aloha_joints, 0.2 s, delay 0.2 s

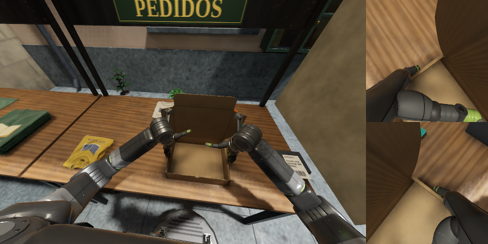R joints 29 32 -38 120 41 -102 140, 409 -114 935, 18 70 -69, 18 -71 -68, 96, tips 15 -37 106, 26 139 102, 4 144 111, -16 137 105, -35 121 89. L joints 35 25 -47 117 38 -103 147, 411 52 935, 18 -71 -68, -18 -71 68, 96, tips 80 10 104, 25 -137 104, 4 -143 112, -16 -137 106, -37 -120 89. Torso joints 371. Base. Camera 73 8 1464, 69 8 -72, 11 -99 0
[0.609, 0.440, -0.816, 2.034, 0.664, -1.790, 2.568, 1.00, 0.080, 0.010, 0.104, 0.025, -0.137, 0.104, 0.004, -0.143, 0.112, -0.016, -0.137, 0.106, -0.037, -0.120, 0.089, 0.515, 0.561, -0.661, 2.087, 0.717, -1.781, 2.438, 1.00, 0.015, -0.037, 0.106, 0.026, 0.139, 0.102, 0.004, 0.144, 0.111, -0.016, 0.137, 0.105, -0.035, 0.121, 0.089, 0.371, 0.000, 0.000, 0.000]

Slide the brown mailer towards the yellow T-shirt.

[0.576, 0.569, -0.721, 2.039, 0.746, -1.733, 2.470, 1.00, 0.080, 0.010, 0.105, 0.025, -0.137, 0.104, 0.004, -0.142, 0.112, -0.016, -0.136, 0.106, -0.036, -0.123, 0.086, 0.586, 0.415, -0.759, 2.007, 0.641, -1.805, 2.502, 1.00, 0.015, -0.037, 0.106, 0.025, 0.135, 0.106, 0.005, 0.140, 0.113, -0.015, 0.133, 0.109, -0.036, 0.119, 0.090, 0.371, 0.000, 0.000, 0.000]
